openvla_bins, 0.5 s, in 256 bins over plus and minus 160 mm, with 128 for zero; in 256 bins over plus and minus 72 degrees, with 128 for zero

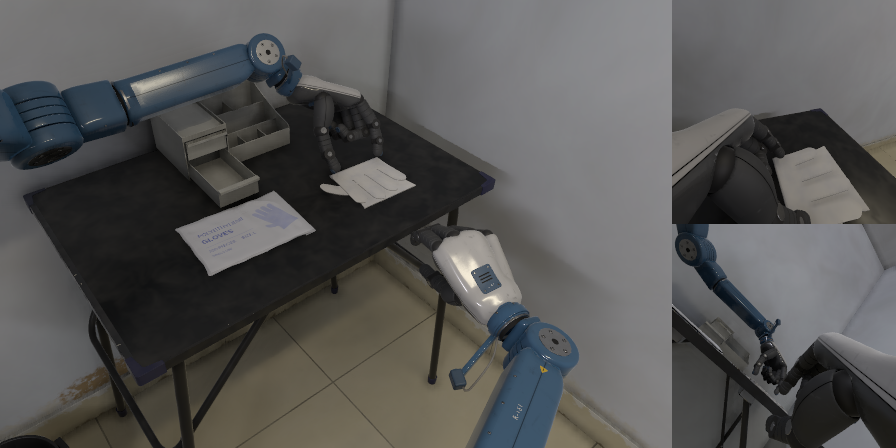R 154 56 993, -32 -12 94, -32 -92 -23, 20, tips 21 37 177, 22 95 178, 9 62 105, -15 57 94, -31 56 85. L 42 -146 1187, 33 93 15, -82 36 -45, 60, tips 22 -11 177, 22 -122 178, 9 -62 106, -14 -57 94, -31 -55 85. Camera 683, 2 -77 -64

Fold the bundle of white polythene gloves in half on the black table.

128 128 128 128 128 128 39 128 128 128 128 128 128 128 128 128 128 128 128 128 128 128 128 133 132 128 128 128 112 128 128 128 128 128 128 128 128 128 128 128 128 128 128 128
